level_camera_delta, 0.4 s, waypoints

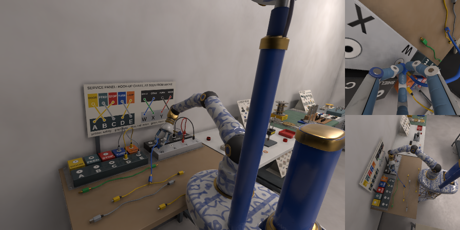R -49 537 1060, -34 80 -49, -62 -59 -52, 10, tips 0 -7 145, 14 7 146, -14 8 146. Base. Camera 611, 2 30 95, 100 -6 0

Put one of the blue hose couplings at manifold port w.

R497488496525505486511t500492501i504503500m495502500 B500500500
